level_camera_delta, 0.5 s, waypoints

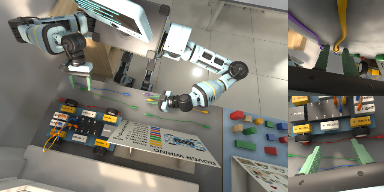R -268 661 323, -5 86 -51, -99 0 10, 65. L 80 830 328, -79 55 28, -34 0 -94, 28. Base. Camera 1565, 4 92 39, 100 -5 0

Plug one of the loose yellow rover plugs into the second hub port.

L501498500500499500472 B500500500
